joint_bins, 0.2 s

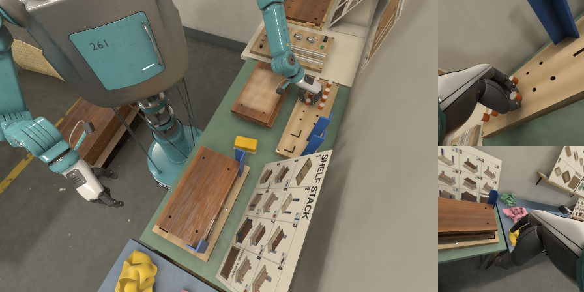R joints 17 30 -25 124 24 -84 44, 433 -163 221, -1 25 -97, 100 -1 -1, 47, tips 16 4 125, 16 89 125, 6 44 74. L joints -17 62 -18 89 -2 -49 97, 319 596 45, 4 18 -98, -63 -76 -16, 13, tips 14 -30 124, 24 -59 126, 7 -57 125. Torso joints 442. Base. Camera 719 62 808, -43 13 -89, 41 91 -6

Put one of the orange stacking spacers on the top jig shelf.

128 128 128 128 128 128 128 124 128 128 128 128 128 128 128 128 128 128 128 128 128 128 128 128 0 128 128 128 128 128 128 128 128 128 128 128 128 128
